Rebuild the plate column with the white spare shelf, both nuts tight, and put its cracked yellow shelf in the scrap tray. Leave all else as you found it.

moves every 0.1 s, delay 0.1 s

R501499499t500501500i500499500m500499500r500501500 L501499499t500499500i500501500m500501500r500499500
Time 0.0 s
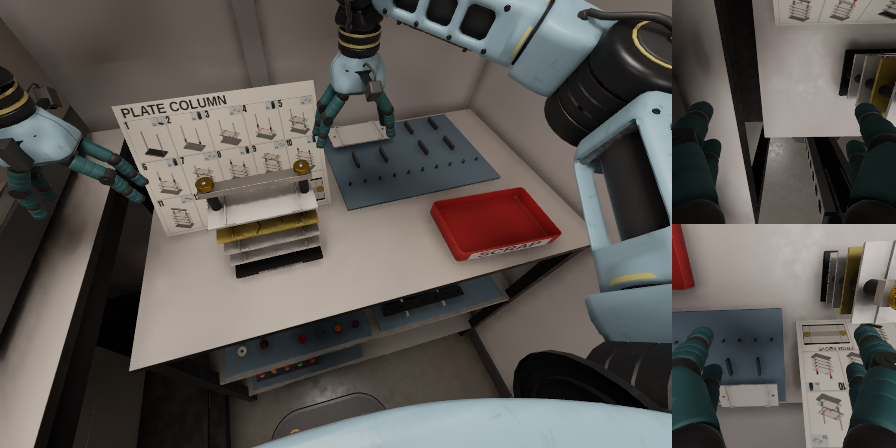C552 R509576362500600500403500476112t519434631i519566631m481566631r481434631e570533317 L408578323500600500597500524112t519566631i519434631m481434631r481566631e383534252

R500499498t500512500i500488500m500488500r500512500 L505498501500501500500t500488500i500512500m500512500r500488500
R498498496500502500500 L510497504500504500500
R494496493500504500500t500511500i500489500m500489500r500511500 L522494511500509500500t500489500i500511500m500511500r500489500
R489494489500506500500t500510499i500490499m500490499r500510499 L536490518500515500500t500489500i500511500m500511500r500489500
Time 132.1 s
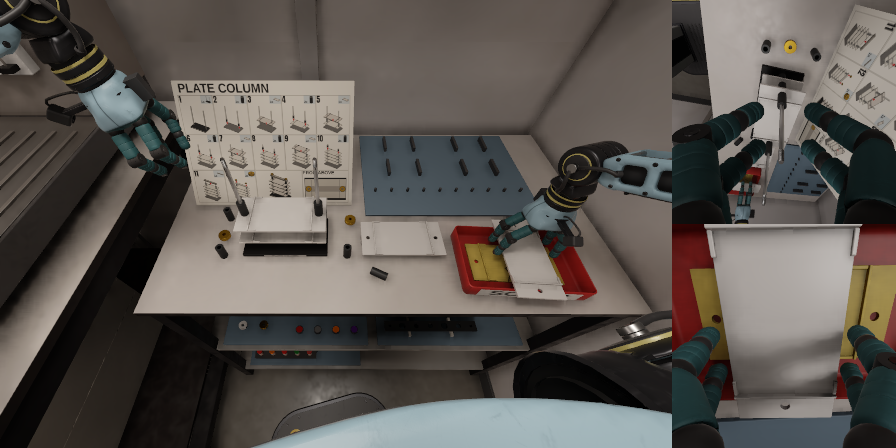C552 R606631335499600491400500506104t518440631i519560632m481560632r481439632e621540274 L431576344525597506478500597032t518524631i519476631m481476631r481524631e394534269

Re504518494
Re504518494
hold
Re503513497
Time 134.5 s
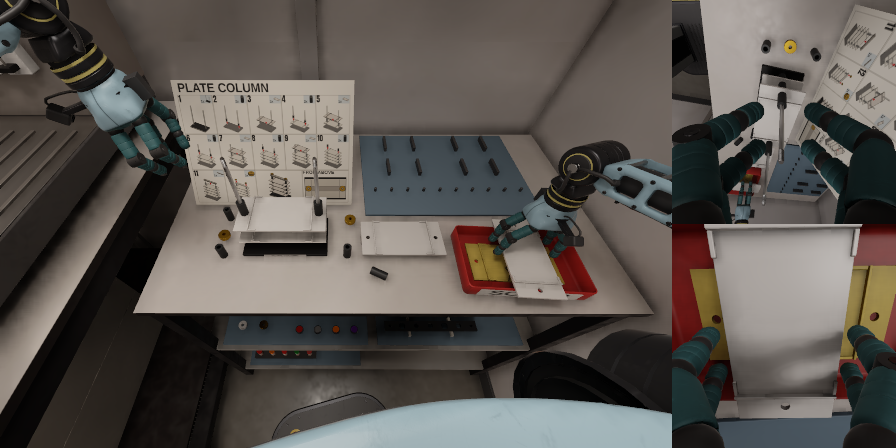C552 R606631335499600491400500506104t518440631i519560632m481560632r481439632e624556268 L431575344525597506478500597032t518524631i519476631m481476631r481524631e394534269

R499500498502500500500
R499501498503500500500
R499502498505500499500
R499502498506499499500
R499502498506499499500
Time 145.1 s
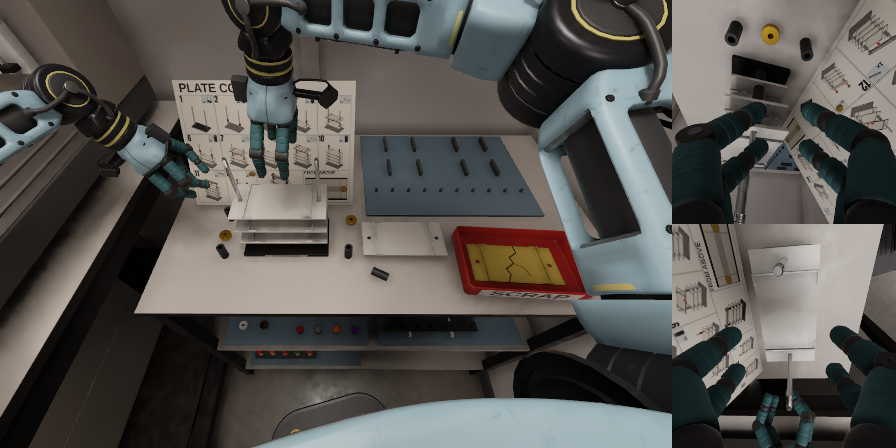C552 R476576347490599506494505400072t519458631i519545631m481546631r481456631e553526315 L431598352546587515470499596028t518522631i519478631m481478631r481522631e392549268

R554550484503511523500t500512500i500489500m500489500r500512500 L497534510504496490500
R549555481503511523500t500512500i500488500m500488500r500512500 L497534510503496490500
R545558479503511523500t500505500i500488500m500488500r500511500 L498533510503497490500
R542561478503511523500t500505500i500489500m500489500r500505500 L498531510503497491500
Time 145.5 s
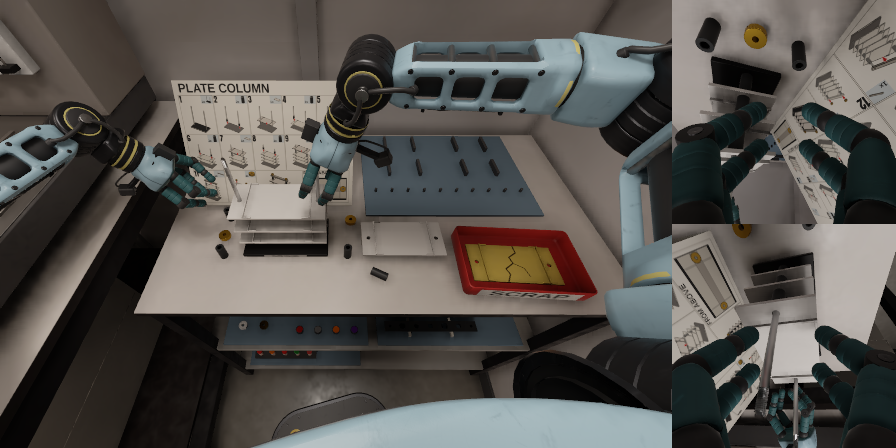C552 R494593343464592514479507402041t519474631i519531631m481532631r481472631e583534313 L429610357556580521466500594028t518522631i519478631m481478631r481522631e393557269

R540561478503511523500t500503500i500494500m500494500r500501500 L498528509503497492500
R538559478503510522500t500502499i500498499m500498499r500502499 L499523507503497493500
R535554479503510520500t500506499i500492498m500492498r500510498 L499518505503498495500
R528543482503508516500t500501500i500498500m500498500r500503500 L499513503502498496500
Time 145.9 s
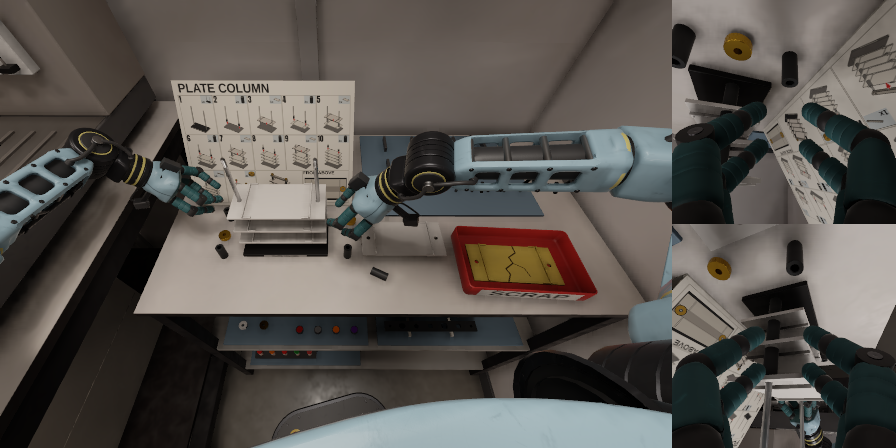C552 R506612338445580522466503406030t519477631i519524631m481524631r481476631e604547302 L429619360563574524464500593028t518522631i519478631m481478631r481522631e396563271

R520530487502505512500t500506499i500490498m500490498r500508498 L499509502
R511517492t500498501i500502501m500502501r500498501
R505508495500501503500 L500502500
Rm500504501
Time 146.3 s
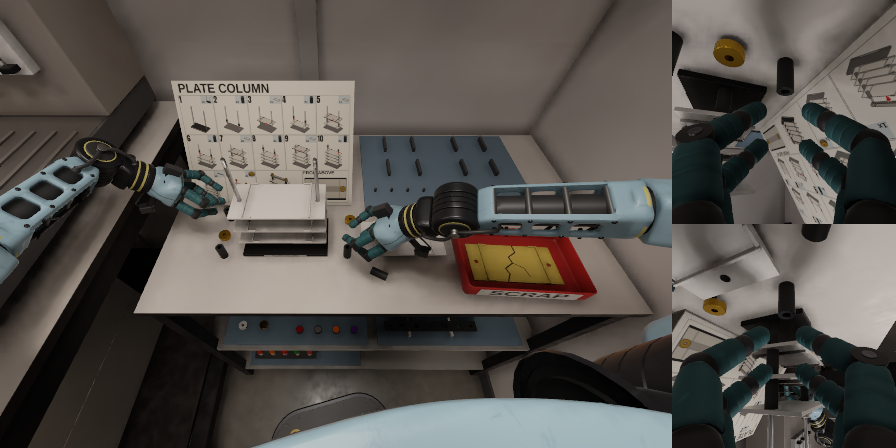C552 R512622334437572527461501408022t519480631i519518630m481519630r481481630e613554292 L429622361564572526463500593028t518522631i519478631m481478631r481522631e397566272

Rt500499500
Ri500501500
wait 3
R498500500
hold
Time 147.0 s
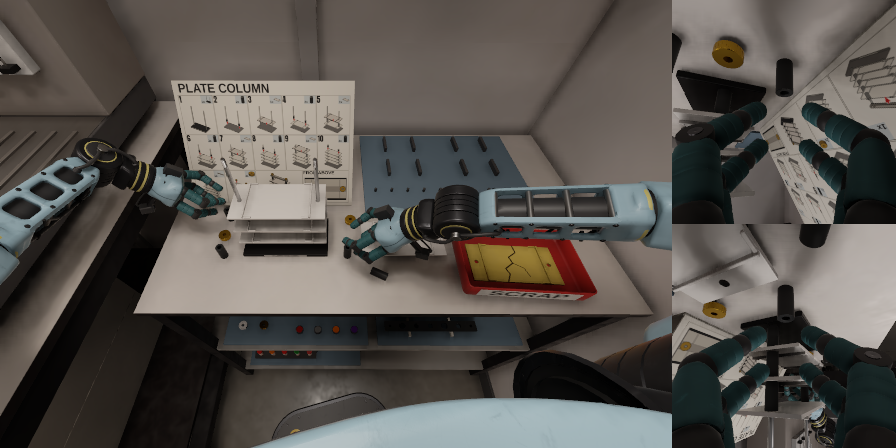C552 R512622334436572528460500408027t519478631i519522631m481522631r481479631e613554291 L429622361564572526462500593028t518522631i519478631m481478631r481522631e398566272

hold
hold
hold
R497505500 L503505500
R493511501e491501512 L506511501
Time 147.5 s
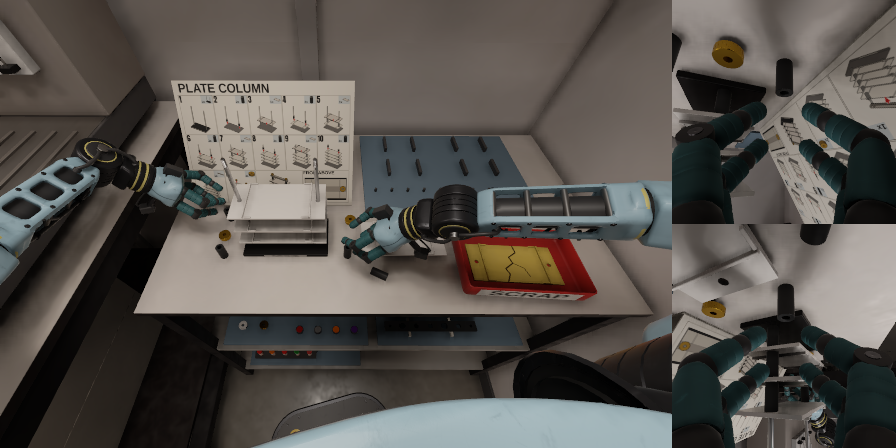C552 R512622334436572528460500408027t519478631i519522631m481522631r481479631e613555292 L429622361564572526462500593028t518522631i519478631m481478631r481522631e398566272

R487521503 L512522504
R484528505 L516528505
R485527504 L515527505
R488520503t500506500i500494500m500494500r500505500 L512521503501500500500t500494500i500506500m500506500r500495500
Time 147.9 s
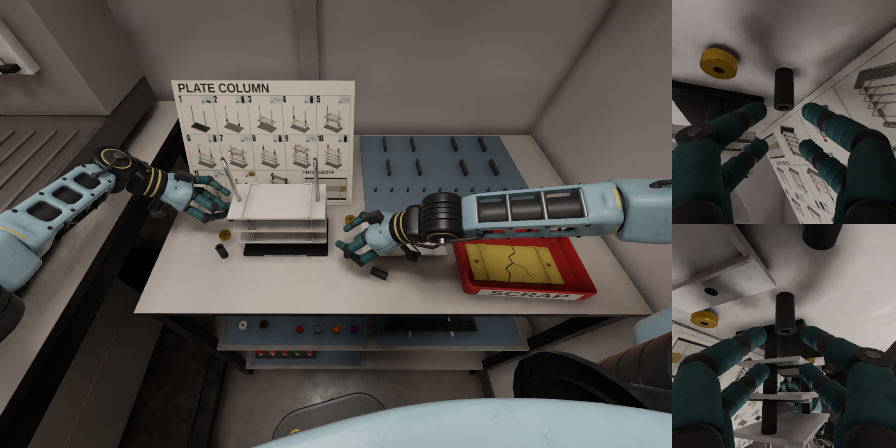C552 R508629336436572527461500408027t519478631i519522631m481522631r481479631e609556296 L432629363565572526463500593028t518522631i519478631m481478631r481522631e401569274

R493512501t500510500i500490500m500490500 L507512501t500498499i500503499m500502499r500498499
R496506500t500505500i500495500m500495500r500505500 L504507499t500495499i500508498m500508498r500492498
Rt500505500i500495500m500495500r500505500 Lt500495500i500505500m500505500r500496500
Rt500500499i500499500m500497500r500505500 L501501499500500500500t500497501m500503501r500497501
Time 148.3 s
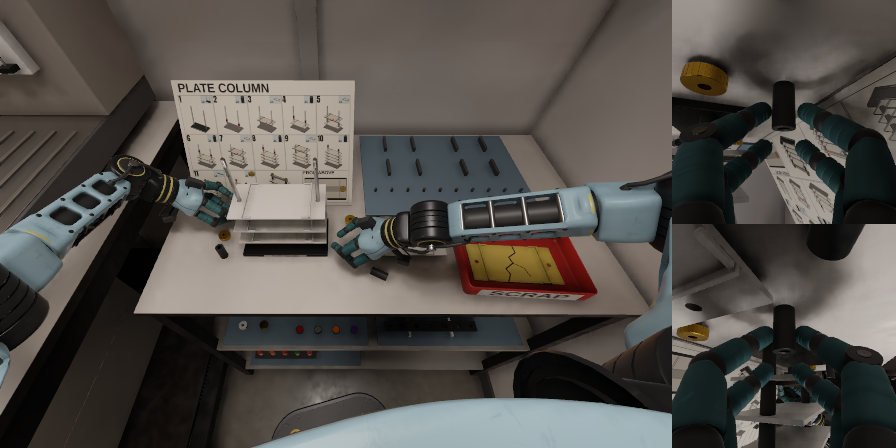C552 R506633336436572527461500408015t519485631i519516632m481515631r481483631e606559299 L435633364565572526463500593018t518518630i519483630m481483630r481517630e405572276

Rt500502499i500496499m500498499r500502499 Lt500497501i500503501m500502501r500498501
Rt500505498i500491496m500493497r500506497 Lt500502500i500498500m500503501r500497501
Rt500509497i500485494m500489495r500510495 Lt500498499i500503499m500502499r500499499
Rt500510497i500484494m500488495r500512495 Lt500494498i500509497m500507498r500494498
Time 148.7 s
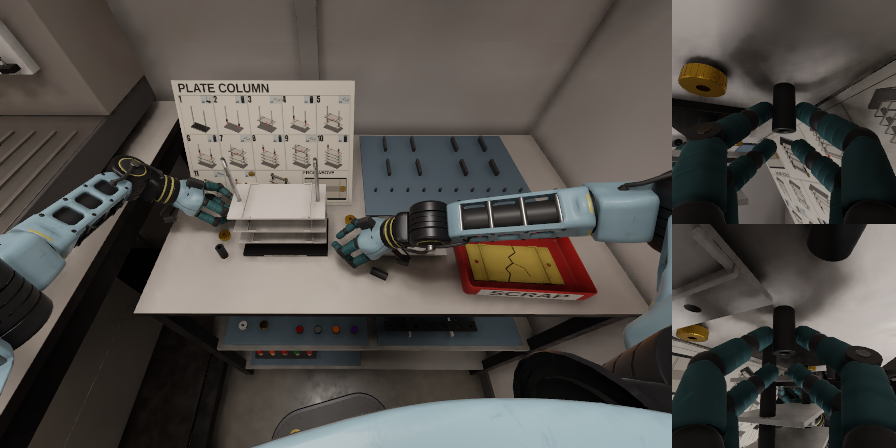C552 R506633336436572527461500408014t519485631i519515631m481510630r481488630e606559300 L435634364565572526463500593016t518516631i519484631m481486631r481514631e405572276

R500496499t500510496i500485494 L500495498t500490497i500515495m500511495r500489495
R500490499r500506498 L500489498t500489496i500516494m500512495r500488495
R500477498 L500477498m500509496r500490496
R500462498e506482496 L501463497
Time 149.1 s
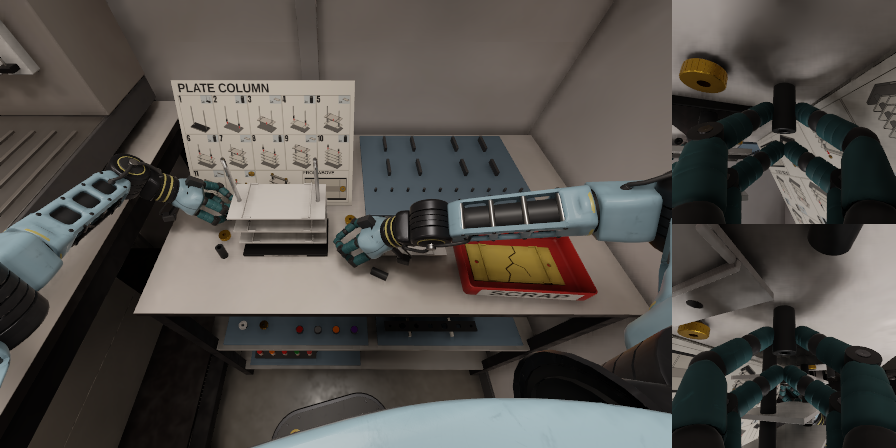C552 R506632336437572528460500408012t519486631i519515631m481506628r481493628e606559299 L434632364565572526463500593012t518514631i519486631m481494628r481507628e405571276

R499447498e510477493 L502449493r500494498
R499436499e510475492 L503438488
R499430498 L504432483
R499426498 L506430480
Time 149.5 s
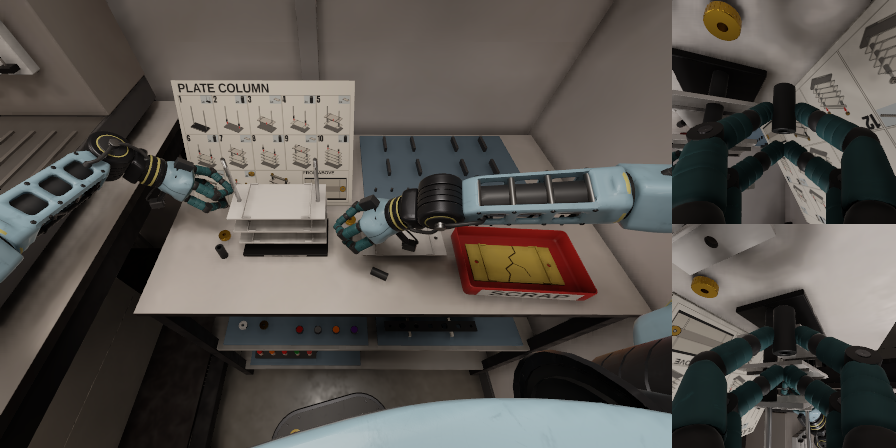C552 R506616336437572528460500408012t519486630i519515631m481506628r481493628e609553297 L435617362564572527462499593012t518514631i519486631m481494628r481506628e398565272

R499425498 L506429479
R500424499e504478493 L507428479e482468484
R499424499e503478495 L506428479
R499425499e499479498 L506428479
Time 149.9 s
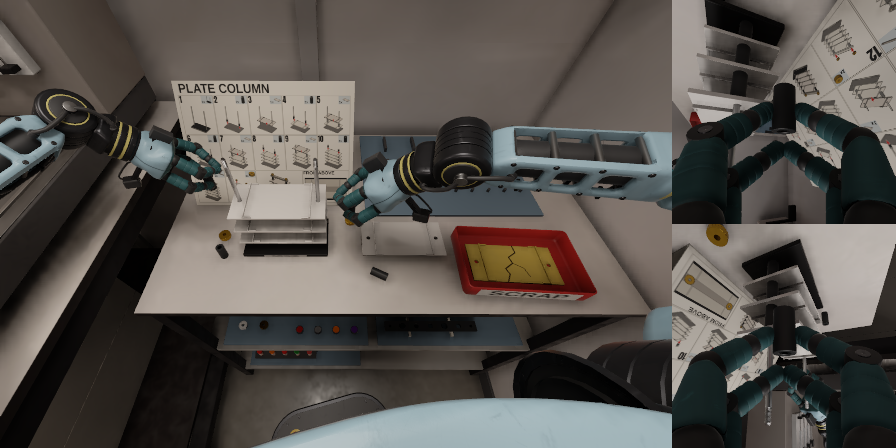C552 R506596337437572528460500408012t519486630i519515631m481506628r481493628e612547294 L437598357564572527462499593012t518514631i519486631m481494628r481506628e390556266

R493431503500499501500e492477505 L508432479
R484443510e483478515 L512438481
R472459520 L521451485500500500500
R461476528500499500500 L533468491
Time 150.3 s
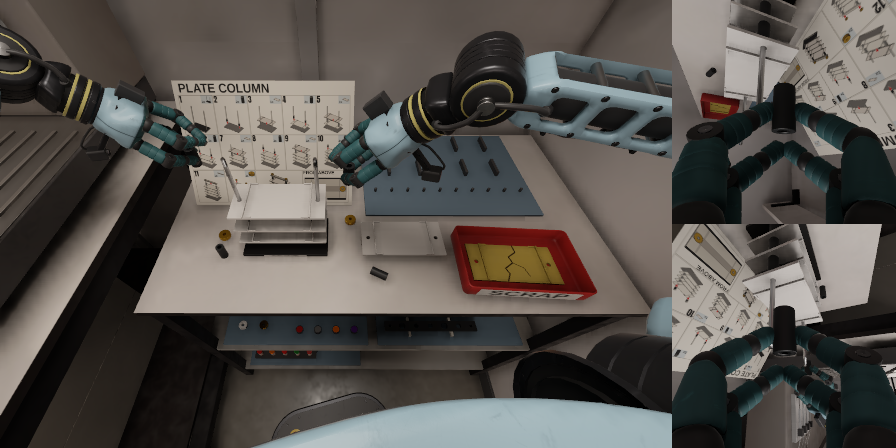C552 R503572339436572528461500408012t519486630i519515631m481506628r481493628e610539295 L440574351564572527462499593012t518514631i519486631m481494628r481506628e386546262

R459488530 L538483495
R466496525 L536492498
R477499516 L526497498
R488499507 L515498497500500499500
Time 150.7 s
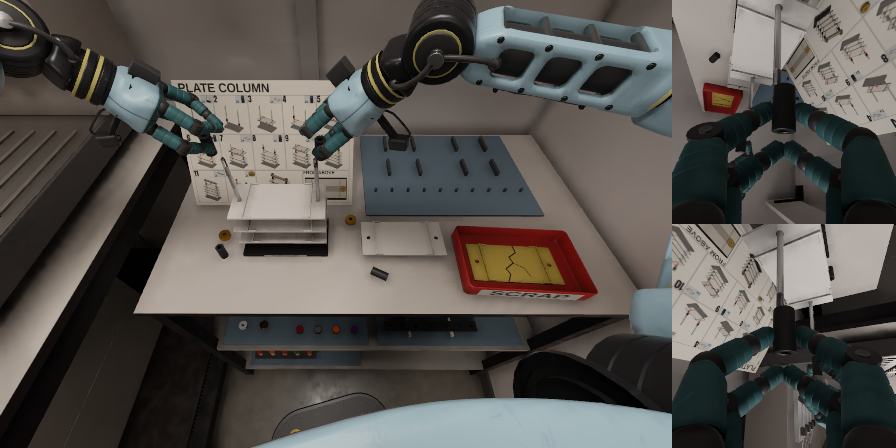C552 R492568347437573526462500408012t519486630i519515631m481506628r481493628e599534304 L451568349564572527462499592012t518514631i519486631m481494628r481506628e388542263

L507498497
hold
hold
hold
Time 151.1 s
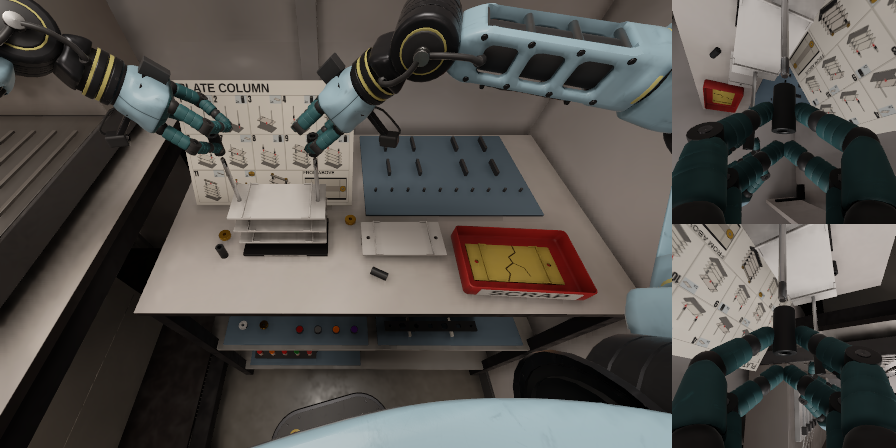C552 R489568349436572527461500408012t519486630i519515631m481506628r481493628e596534306 L453568349564572527462500592012t518514631i519486631m481494628r481506628e389542264

hold
hold
hold
R502499498
hold
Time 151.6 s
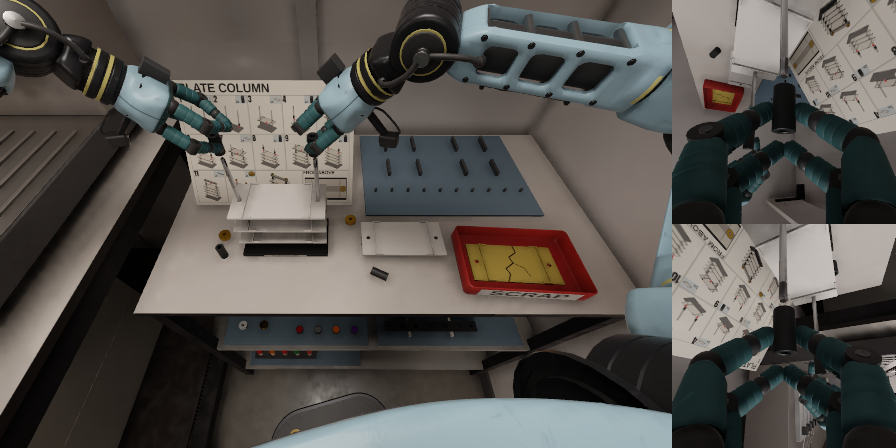C552 R489568349436572527461500408012t519486630i519515631m481506628r481493628e596534306 L453568349564572527462500592012t518514631i519486631m481494628r481506628e389542264

hold
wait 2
R500504499 L500504498
R500508500 L500508498
R500515500 L500515498
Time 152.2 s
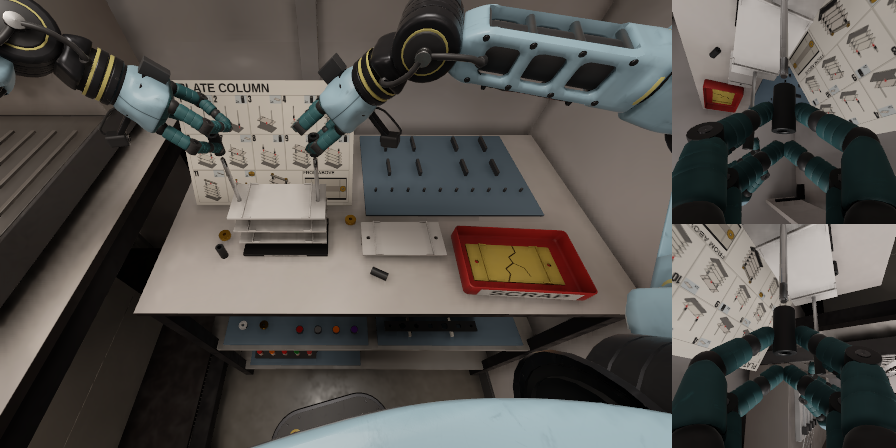C552 R490568349436572527461500408012t519486630i519515631m481506628r481493628e596534306 L453568349564572527462500592012t518514631i519486631m481494628r481506628e389542264

R500520500 L500521498
R500530499 L500530498
R500539498 L500539498
R500546498e499514504 L500546499
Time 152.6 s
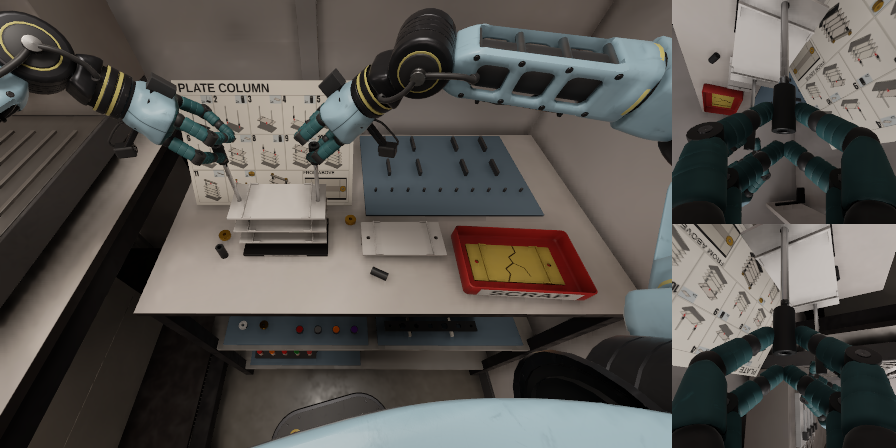C552 R490574349436572527461500408012t519486630i519515631m481506628r481493628e596536306 L453574349564572527462500592012t518514631i519486631m481494628r481506628e388545264

R501548498e498513504 L500549499
R501547499e498513504 L500547499
R501543498e497512504 L500543498
R500534498 L500534498
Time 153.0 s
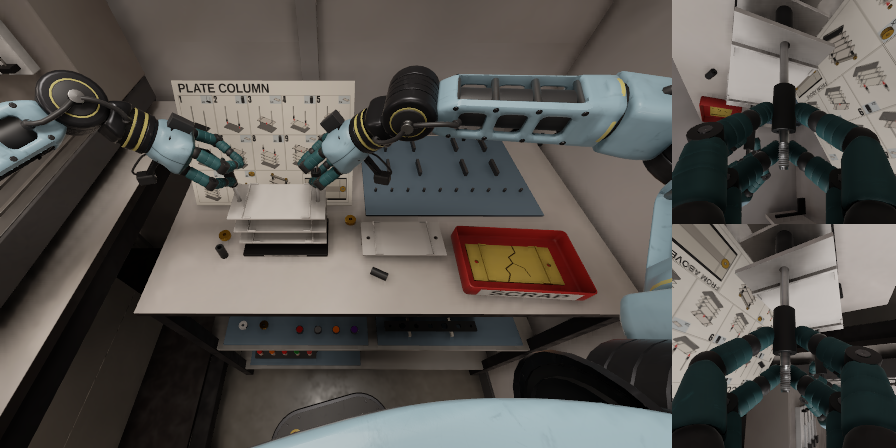C552 R490589349436572527461500408012t519486630i519515631m481506628r481493628e596540307 L453589349565572527462500593012t518514631i519486631m481494628r481506628e387551263

R500524498t500506498i500488495m500496498r500504498 L500524498t500493498i500512495m500504498r500496498
Rt500502499i500496498m500499499r500501499 L500513498t500498499i500504498m500502499r500499499
R501506499t500499500i500501500m500501500r500499500 Lt500501500i500499500m500499500r500501500
Rt500497500i500503500m500503500r500497500 Lt500503500i500497500m500497500r500503500
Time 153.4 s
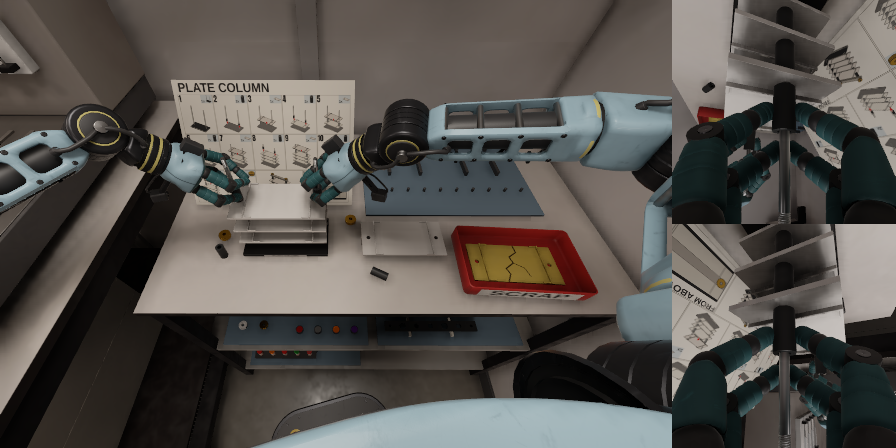C552 R490598349436572527461500408013t519486631i519515631m481506628r481493628e596543308 L453598348565572527462500593013t518515631i519485631m481494628r481507628e388554263

Rt500495500i500505500m500505500r500495500 Lt500505500i500495500m500495500r500505500
Rt500492500i500507500m500511502r500490502 Lt500508500i500492500m500489502r500511502
Rt500495500i500505500m500512502r500489502 Lt500505500i500495500m500488502r500511502
Ri500502500m500510502r500491502 Lt500502500m500490502r500509502
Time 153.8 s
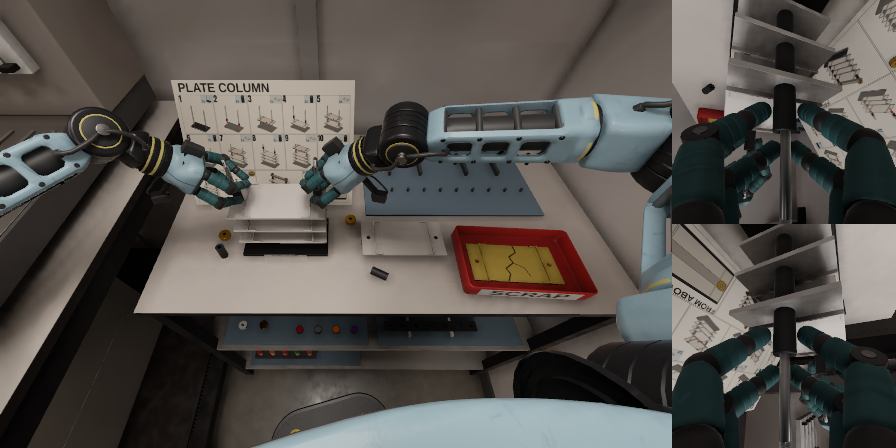C552 R490598349436572527461500408023t519481631i519520631m481511628r481488628e596543308 L453598348564572527462500592023t518520631i519481631m481489628r481512629e387554263

Rr500494502 Lr500506501
Rm500504501 Lm500496501
Rr500498501
hold
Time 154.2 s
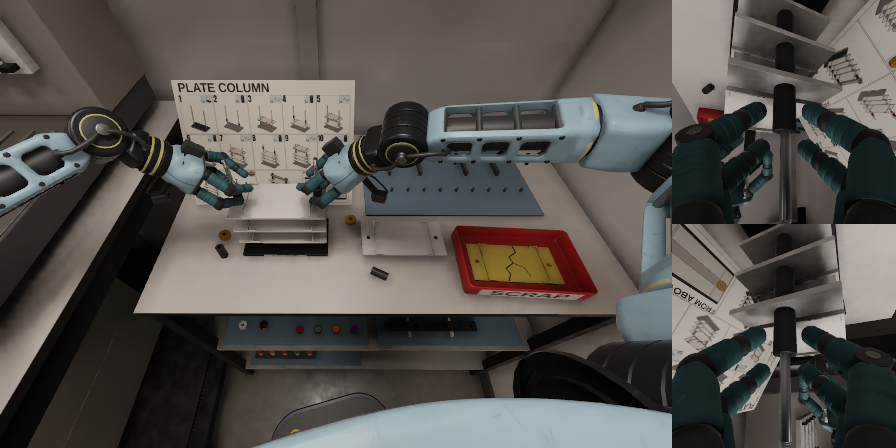C552 R490598349436572527461500408028t519478631i519522631m481521631r481479631e596543308 L453598348564572527462500592028t518522631i519478631m481479631r481521630e387554263

hold
R505497496 L498499498
R512495493 L493497496
R524490488 L486494493
R534487484t500494501i500506500m500507501r500493500 L478490489
R537490484500498498500t500482501i500518500m500519501r500481500 L472488487
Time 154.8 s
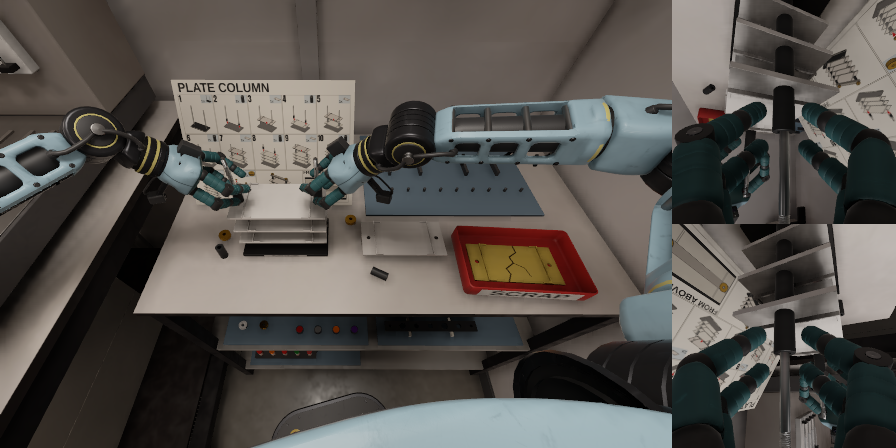C552 R493597347436572527461500408028t519478631i519522631m481522631r481479631e599543306 L451598348564572527462500592028t518522631i519478631m481478631r481521630e387554262

R535498487499497495500t500471500i500529500m500530500r500470500 L469486486500500501500t500502500i500498500m500498500r500503501
R530510492498494489500t500465500i500536500m500535500r500464500 L472487489499501503500
R527521497496492485500t500475499 L476487493498502506500
R528528500496491481500i500516499r500484499 L481487497496503509500r500501500
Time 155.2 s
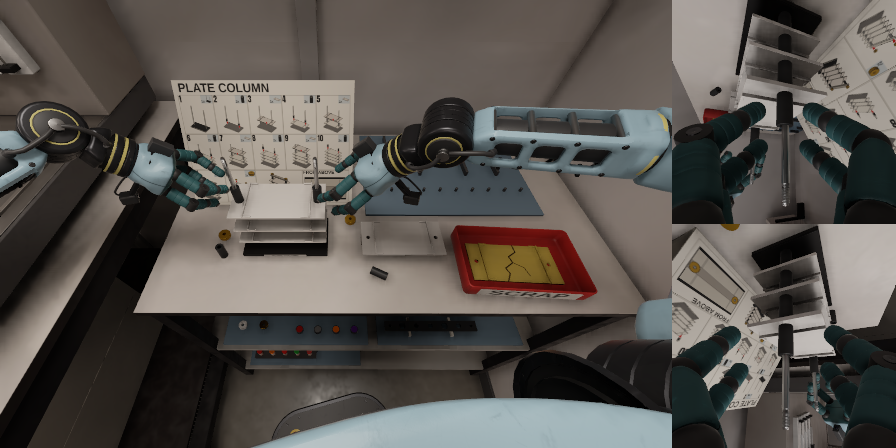C552 R504596344439575526463502407079t519451632i519546632m481547632r481453632e607544299 L442594344564572527462499592030t518523631i519477631m481477631r481523631e383553257

R530531502495490479500 L485485499495504512500
R531531502496489478500 L489481499495505515500e509479514
R532531502495489478500 L492478499495505517500
R532532501496489478500e488496511 L493476499495505517500
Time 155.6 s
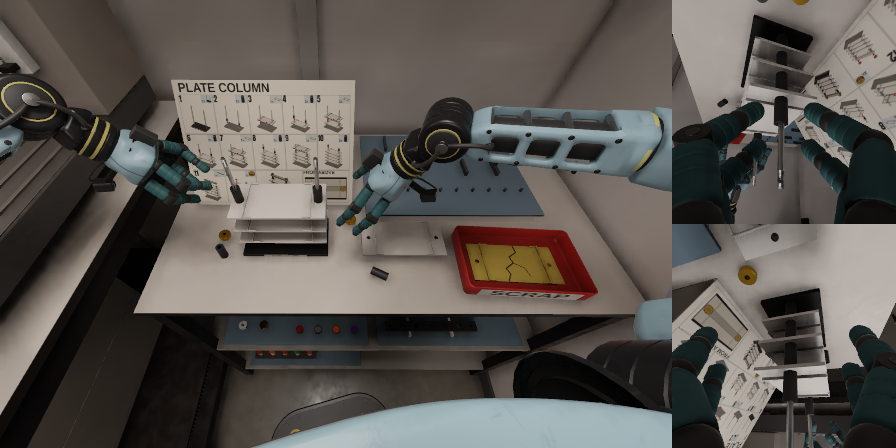C552 R513605344453587516474504403108t519438631i519562631m481562632r481438632e606544300 L437590343556580521466499594031t518524631i519476631m481476631r481524631e384549258

R532532502495490478500 L494475499495505517500
R531532502496490478500 L494476500495506517500
R531531502496490478500 L494476500495506517500
R529530502496490479500 L495479500495505515500
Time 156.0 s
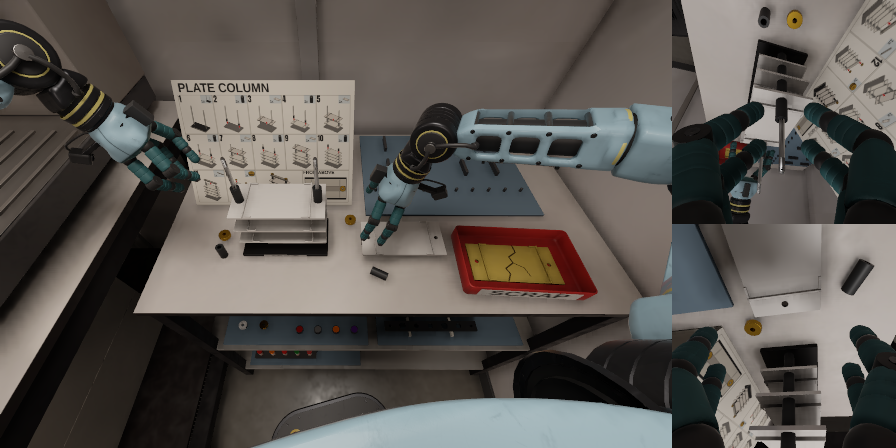C552 R524616345473596507487503401108t519438631i519562631m481562632r481438631e602544303 L434583343542590514471499596032t518524631i519476631m481476631r481524631e388542263

R527528501496491480500 L495482499496504513500
R521522501497492484500 L497486499497503510500
R515515500498495488500 L497490498498502507500
R508508500
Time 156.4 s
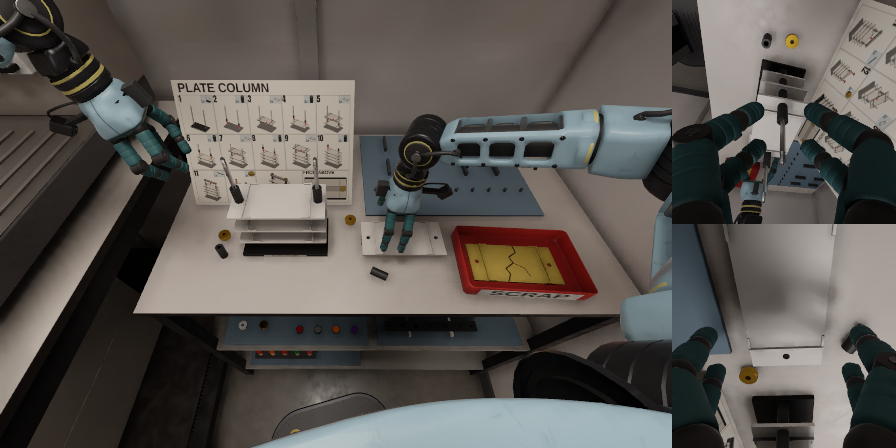C552 R533625345494600501498501400108t519438631i519562631m481562632r481438631e598544307 L432577343528596507476499597032t518524631i519476631m481476631r481524631e392536267

R504503499500499497500
hold
hold
hold
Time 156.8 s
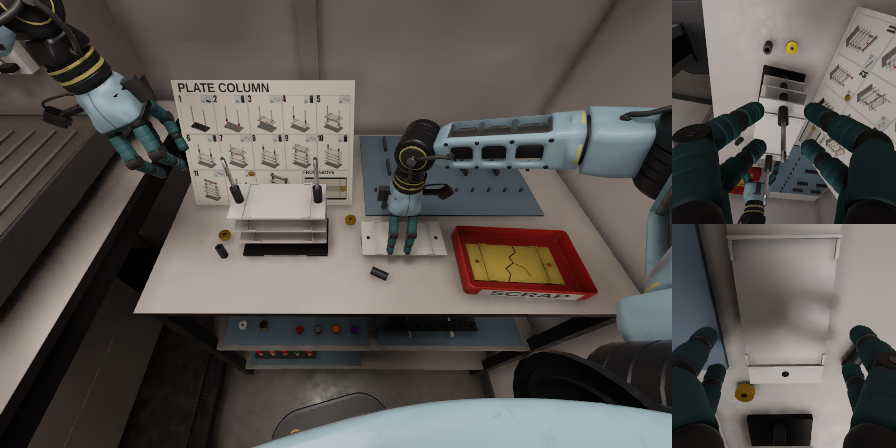C552 R535627346500600500500500400108t519438631i519562631m481562632r481438631e596545308 L431576343525597506477500597032t518524631i519476631m481476631r481524631e393535268

R500505499
R500512499
R500523498
R501530498500499499500
R500528498
